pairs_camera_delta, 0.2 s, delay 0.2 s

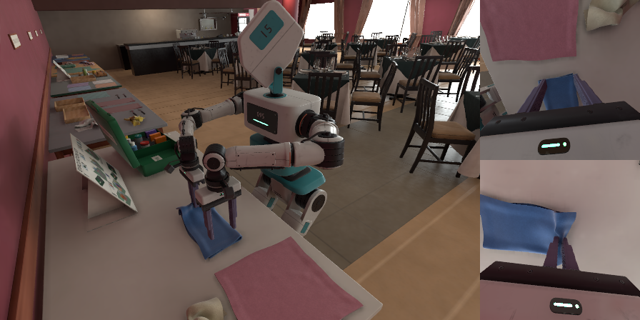R -179 173 1039, 4 88 47, -56 -37 74, 10. L -57 220 818, 4 88 48, -83 30 -48, 70. Base. Camera 1500, -3 -88 -48

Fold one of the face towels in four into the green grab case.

R: position x=-7 y=-77 z=-35 rotation rx=+0.7 ry=+0.1 rz=+0.4 grip=-5 | L: position x=+0 y=+0 z=+0 | base forward=+0 left=+0 turn_left=+0.0
